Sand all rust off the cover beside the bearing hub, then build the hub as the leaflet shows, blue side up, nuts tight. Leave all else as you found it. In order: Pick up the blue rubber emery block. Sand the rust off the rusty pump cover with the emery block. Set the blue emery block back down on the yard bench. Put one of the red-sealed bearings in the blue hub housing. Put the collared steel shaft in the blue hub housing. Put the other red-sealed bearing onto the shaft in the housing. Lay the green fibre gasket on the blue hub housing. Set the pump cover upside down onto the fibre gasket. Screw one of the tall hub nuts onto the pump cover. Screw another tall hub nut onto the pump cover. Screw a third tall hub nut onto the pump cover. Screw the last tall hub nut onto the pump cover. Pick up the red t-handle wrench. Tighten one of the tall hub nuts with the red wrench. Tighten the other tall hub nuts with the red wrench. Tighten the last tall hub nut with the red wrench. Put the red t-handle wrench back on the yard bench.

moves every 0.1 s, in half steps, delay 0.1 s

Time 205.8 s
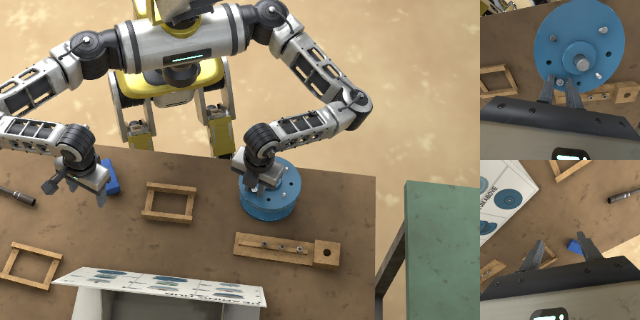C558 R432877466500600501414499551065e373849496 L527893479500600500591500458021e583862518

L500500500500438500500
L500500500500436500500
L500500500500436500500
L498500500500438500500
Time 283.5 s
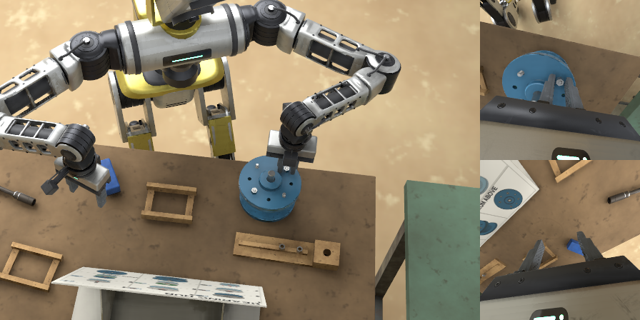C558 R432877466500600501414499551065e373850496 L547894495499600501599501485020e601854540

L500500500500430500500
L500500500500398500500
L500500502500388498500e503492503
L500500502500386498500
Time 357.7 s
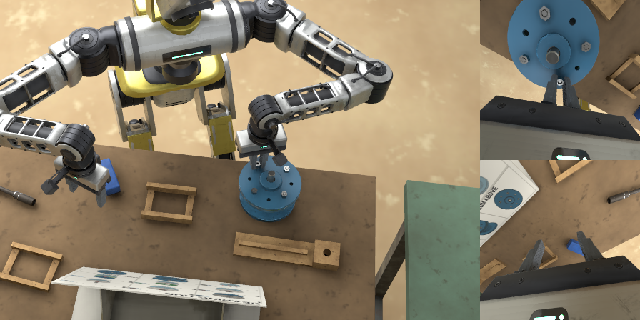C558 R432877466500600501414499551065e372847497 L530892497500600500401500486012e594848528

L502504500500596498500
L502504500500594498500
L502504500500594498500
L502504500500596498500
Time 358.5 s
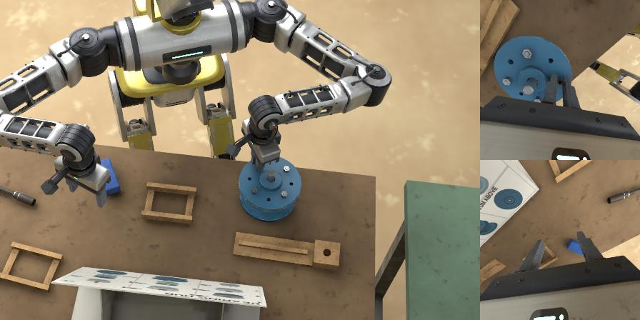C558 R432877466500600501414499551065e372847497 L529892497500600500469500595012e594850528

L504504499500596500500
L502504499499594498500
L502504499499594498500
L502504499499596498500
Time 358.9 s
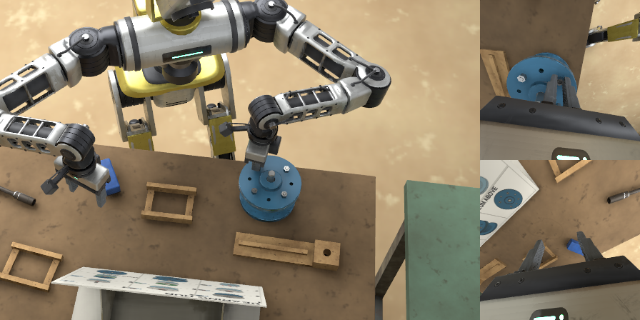C558 R432877466500600501414499551065e372847497 L529892497500600499545501589012e593852528

L502504499500596498500
L502504499500594500500
L502504499500594500500
L502504499498594500500
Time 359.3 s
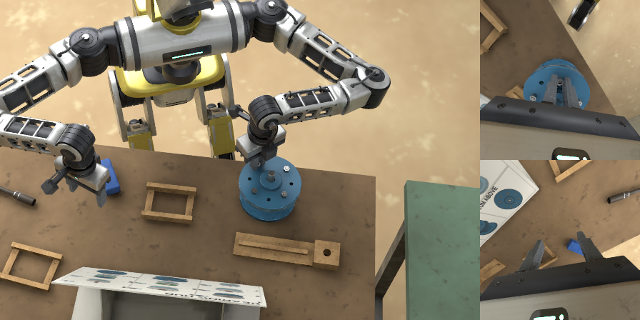C558 R432877466500600501414499551065e372847497 L529892497499600500588501547012e593853528

L502504499498594500500
L502504499500580498500
L502504499500546498500
hold
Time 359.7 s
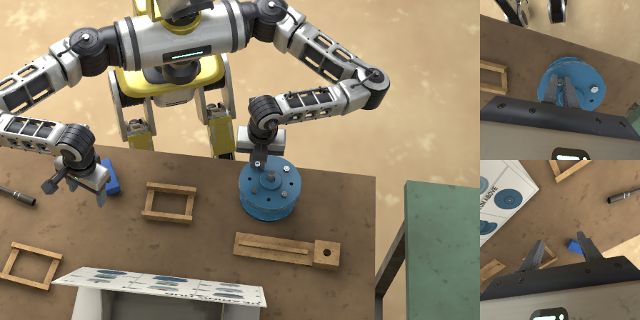C558 R432877466500600501414499551065e372847497 L529892497500600500599500486012e593853527

hold
L500500498500500500514
L502500499500500500508e503488503
hold
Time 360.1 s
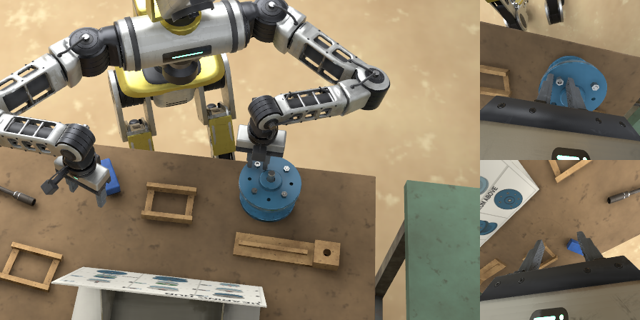C558 R432877465500600501414499551065e372847497 L529892497499600500599501485024e593853528

L500500500498492500500
L500502500498452500500e500486500
L500500500500410500500
L500500500500390500500
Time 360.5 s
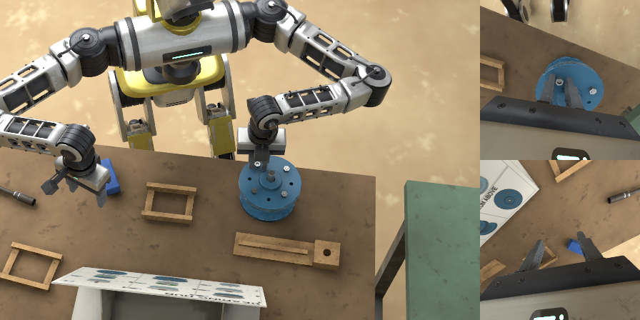C558 R432877466500600501414499551065e372847497 L529893497500600499600500508020e594851528

L500500500500388502500
L500500500500386502500
L500500500500386500500e500492500
L498500500502386500500
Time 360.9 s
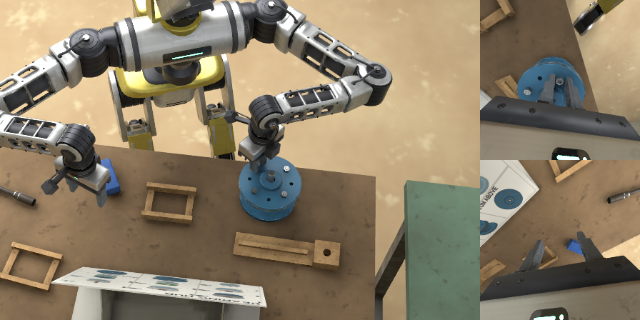C558 R432877466500600501414499551065e372848497 L530893497500600499561501579020e594850528

L498500500500386500500
L500500500500386500500
L500500500500386500500
L500500500500386502500e503492503
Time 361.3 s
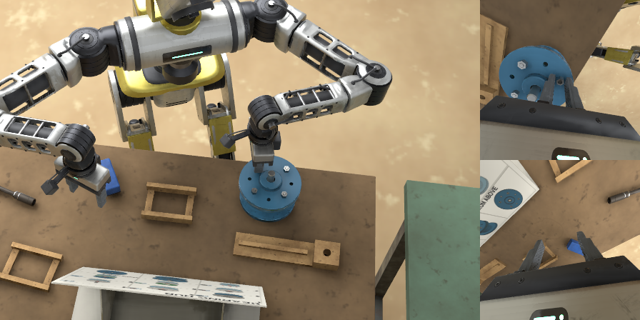C558 R432877465500600501414499551065e372847497 L530893497500600499482501598020e594849528

L500500500500386502500
L500500500500386500500
L500500500500386500500
L500500500500386500500
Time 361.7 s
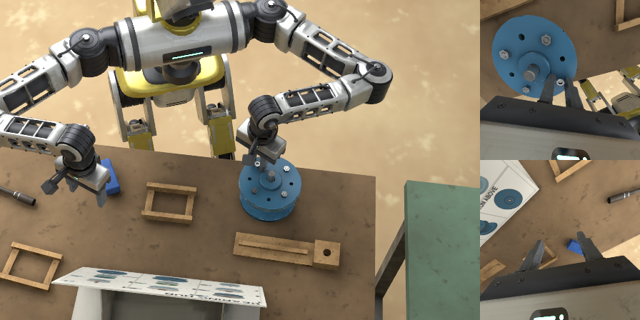C558 R432877466500600501414499551065e372848497 L530893497501600499410501543020e594848528

L500500500500386502500e501492502
L500500500500386502500
L502500500500388502500
L500500500502388500500
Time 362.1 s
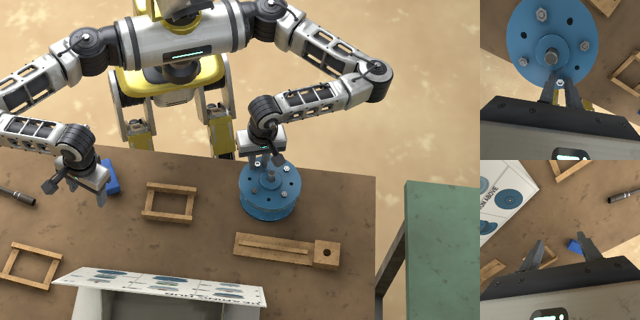C558 R432877465500600501414499551065e372847497 L530893497500600499408500462020e594847528

L500498500502394500500
L500498500500432500500
L500500500
L500500500500496500500
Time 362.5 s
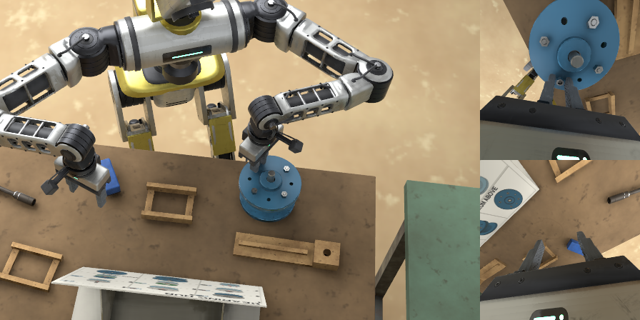C558 R432877466500600501414499551065e372847497 L530892497500600500438500422020e594847528

hold
hold
L500500500500500500480
hold
hold
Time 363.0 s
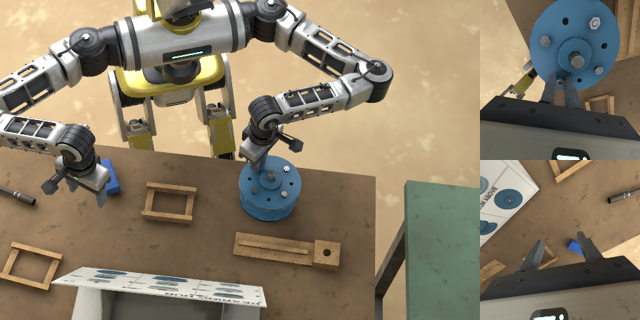C558 R432877465500600501414499551065e372847497 L530892497500600500438501421012e594847528

hold
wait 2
L500502500500546500500e503496503
L500502500500594500500
L500502500500614500500
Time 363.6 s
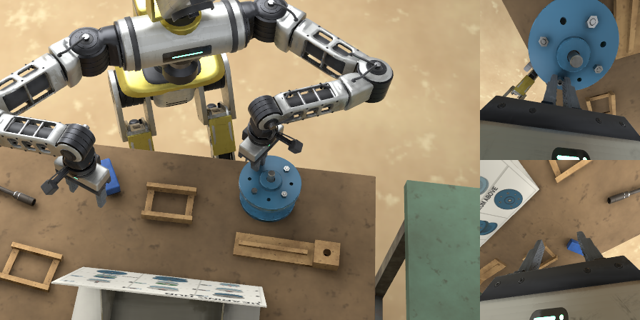C558 R432877466500600501414499551065e372847497 L530892497500600500429500430012e594847528

L500502500500614500500
L501502502500614500500
L501502502500614500500
L502502500500614500500e500500500
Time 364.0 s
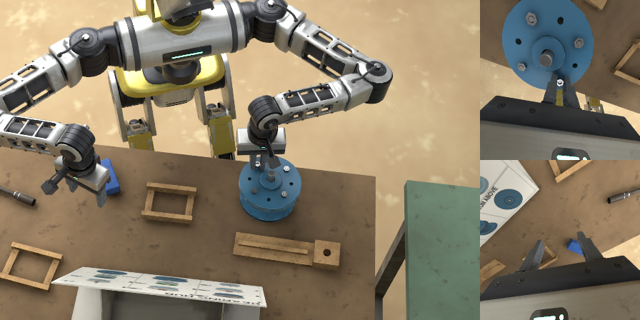C558 R432877465500600501414499551065e372847497 L530892497500600500400500506012e594848528

L502502500500614498500
L502502500500612498500
L504502501500612498500
L504502501500614498500
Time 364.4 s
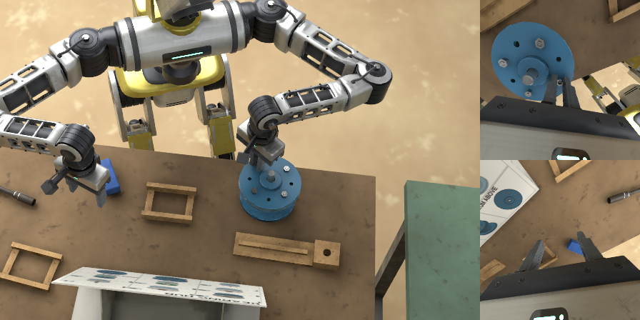C558 R432877466500600501414499551065e372848497 L529892496500600500445500584012e594849528

L504502501499614498500e503498503
L504502501499614498500
L504502499499614498500
L504502499500614498500
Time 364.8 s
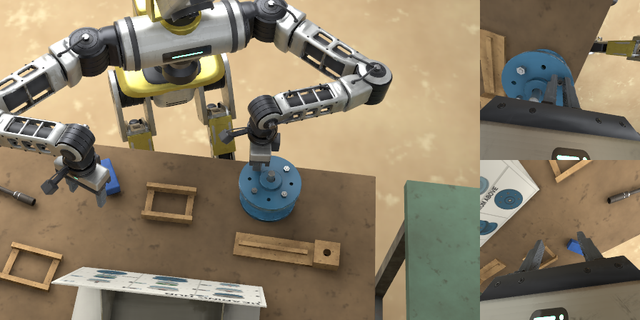C558 R432877466500600501414499551065e372847497 L529892497500600499526501596012e594849528

L504502499500612498500
L504502499498612500500
L503502497498614500500e503500503
L503502497499614498500
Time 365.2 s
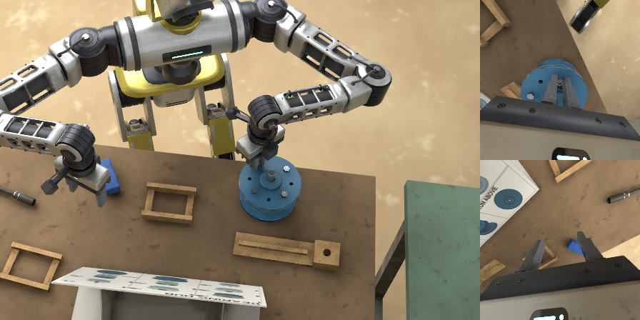C558 R432877466500600501414499551065e372847497 L529893497499600499589501545012e594850528

L503504497499606498500
L501502496498566500500
L501502496500524500500
hold
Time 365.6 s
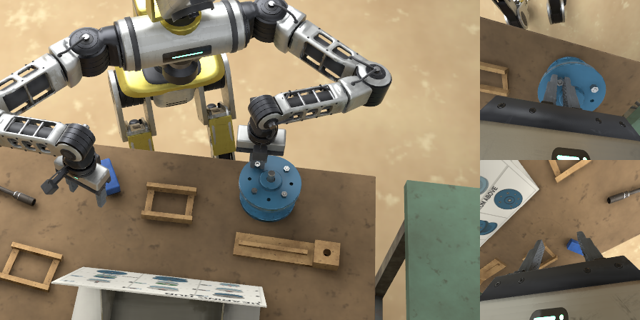C558 R432877466500600501414499551065e372847497 L529893497499600500599501487012e594851528

L500502498498500500500
hold
hold
L500500500500500500500
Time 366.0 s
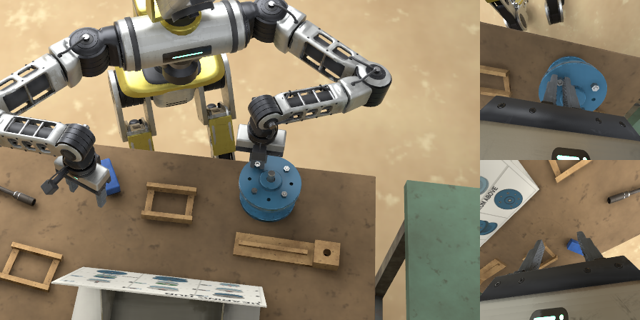C558 R432877465500600501414499551065e372847497 L529893497500600500599500485012e594851528

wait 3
L500500500500500500514
L500500500500500500508
hold
hold
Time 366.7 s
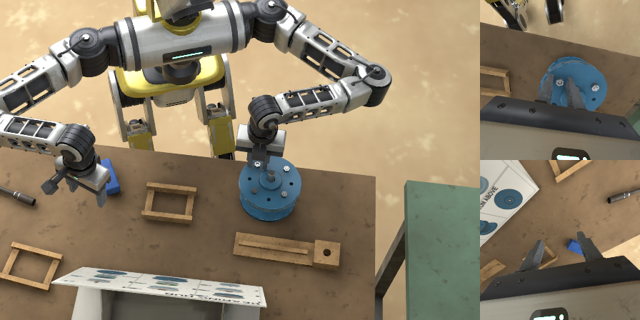C558 R432877465500600501414499551065e372847497 L529893497500600500599500485021e594851528

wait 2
L500500500500496500500
L500502498500460500500
L501502496500416500500
L500502498500392500500
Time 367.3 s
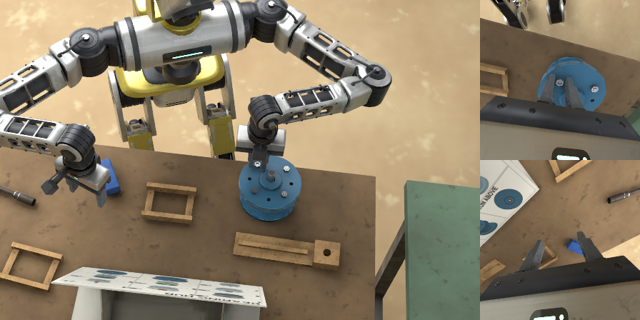C558 R432877466500600501414499551065e372847497 L529893497500600500600500496020e594851528

L500500500500388500500
L500500500500388500500
L502500500500386500500e503492503
L502500500500386500500
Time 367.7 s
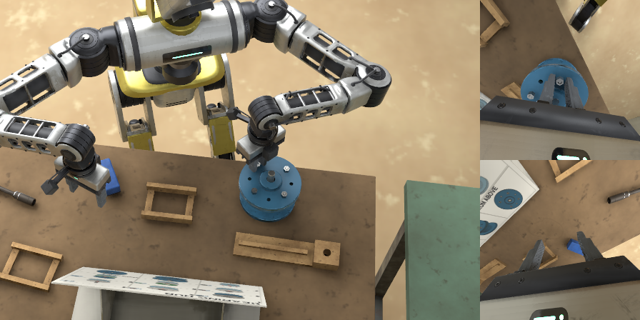C558 R432877466500600501414499551065e372847497 L529893497500600499572501569020e594851528

L500500500500386500500
L500500500500386500500
L500500500500386500500
L500498500500386502500e501492502
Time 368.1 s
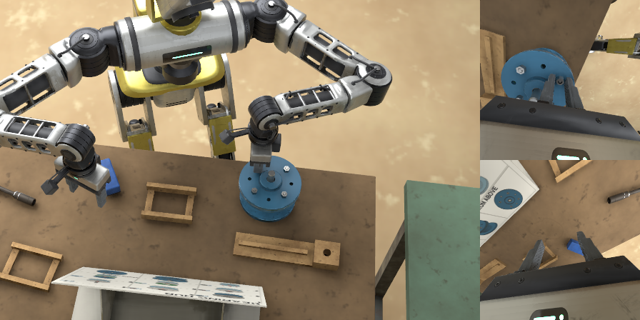C558 R432877465500600501414499551065e372847497 L530893497501600499486501599020e594850528

L500500500500386502500
L500500500500386500500
L500502500500386500500
L500500498500386500500
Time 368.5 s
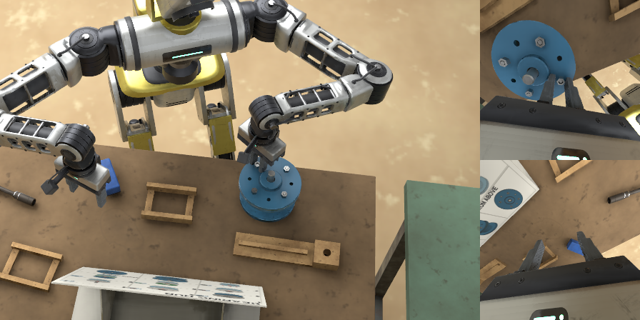C558 R432877465500600501414499551065e372847497 L530893497500600499417501556020e594849528

L500500500500386500500e502492500
L500500500500386502500
L500498500500386502500
L500500500500386502500
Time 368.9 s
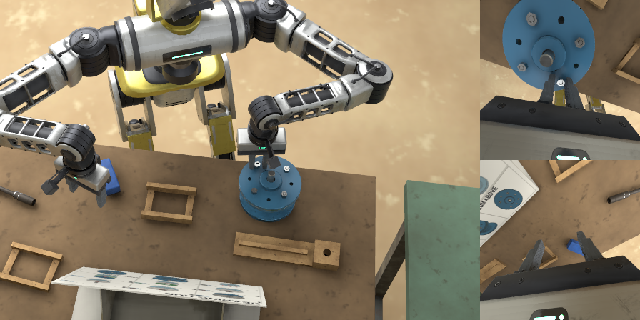C558 R432877466500600501414499551065e372847497 L530893497500600499403500475020e594848528

L498500500500390500500
L498500501500424500500e500492498
L500500502500468500500
hold
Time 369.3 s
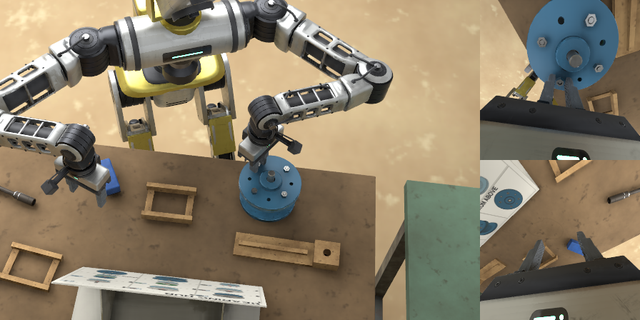C558 R432877465500600501414499551065e372847497 L530893497500600500438500422020e594847528

hold
L500500498500500500480
hold
hold
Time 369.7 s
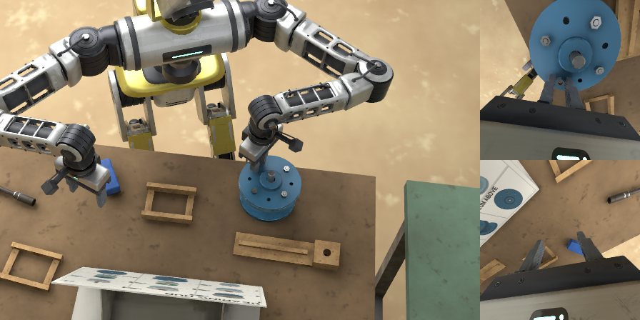C558 R432877466500600501414499551065e372847497 L530893497500600500438500421018e594847528

hold
hold
hold
L500500500500548500500
L500500500500594500500
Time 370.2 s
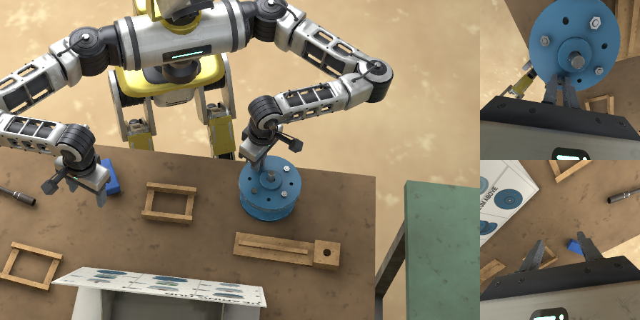C558 R432877465500600501414499551065e372847497 L530893497500600500429500430012e594847528

L500500500500612500500
L502500500500614500500
L502500500500614498500
L502500500500614498500
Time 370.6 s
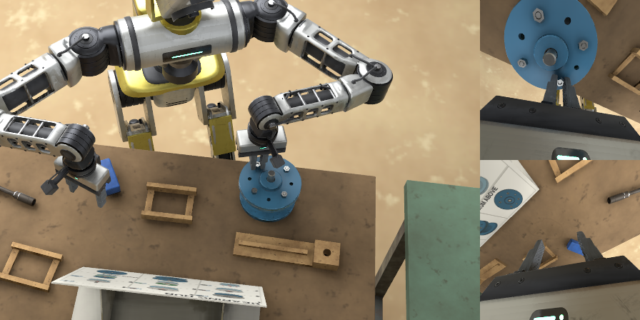C558 R432877465500600501414499551065e372847497 L530893497500600499400500495012e594849528

L504500501500614498500e500498500
L504500501500614498500
L504500501500614498500
L504500501500612498500
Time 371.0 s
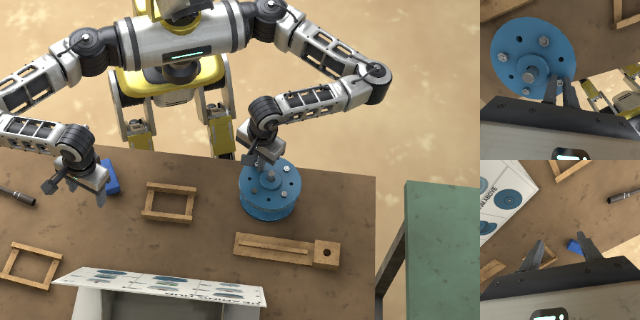C558 R432877466500600501414499551065e372847497 L529893497499600500438500578012e594849528

L504500501499612498500
L504500499499614498500e500498500
L504500499499614498500
L504500499499614498500
